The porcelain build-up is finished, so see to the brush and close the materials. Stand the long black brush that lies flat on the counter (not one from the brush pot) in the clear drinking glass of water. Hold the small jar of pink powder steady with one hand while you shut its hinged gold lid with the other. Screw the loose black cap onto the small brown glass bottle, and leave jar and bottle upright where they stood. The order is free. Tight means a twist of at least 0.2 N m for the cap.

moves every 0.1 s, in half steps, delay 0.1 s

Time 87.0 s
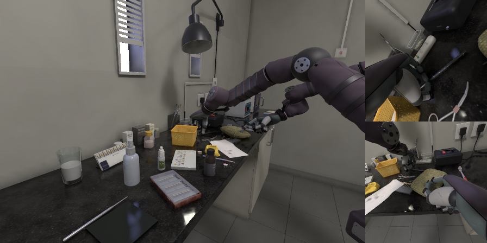C513 R591566462448572455435501576000t535589606i530618640m505531567r491530561l479530556e693487409 L521573478485598491550500413000t518469621i517450623m507464570r491466561l478466555e594488389

hold
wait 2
Ri496498500 Lt500498500i500502499
Lt500500501i500501500
Lt500502500i500498500
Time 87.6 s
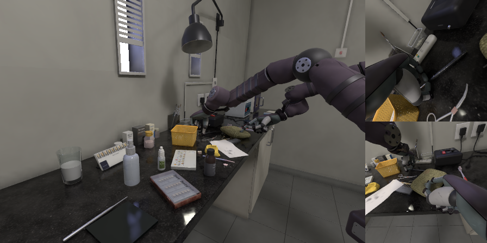C513 R591566462448572455436501576000t535589606i530618641m505531567r491530561l479530556e693487409 L521573477485598490554500416000t517468621i517450623m507464570r491466561l478466555e596488391

Lt500505500i500495500
Lt499508499i499490500m500500502r500501502l500501502
Lt499508501i499490500m500501506r500501505l500502504
Ri497498501 Lt499503500i498492500m500501507r500501507l500502505
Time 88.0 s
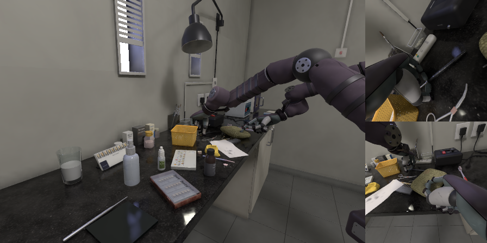C513 R591567462448572455435501576000t535589606i529618640m505531567r491530561l479530556e693487409 L522573477485598490554499416004t517473621i517445622m507464571r491466562l478466555e596488391

Li499495500m500501506r500501506l500501505
Lm500500504
Lt500499500i500501500
L507488500t500497499i501504499m500500497r500499497l500499498
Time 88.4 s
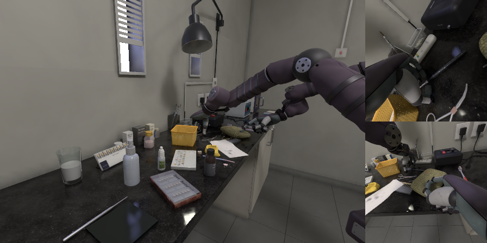C513 R591566462448572455435501576000t535589606i529618640m505531567r491530561l479530556e693487409 L522573477485598490554499416011t516476621i516436622m507465579r491468569l478468562e596488391

L516470501500502500500r500500496l500499497
L535460505502510499500t500498500m500500496r500500496
L562464505502524499500i500501500m500500496r500499496l500499497
L584478505502534499500t500503501i500499501m500500504r500500505l500501503
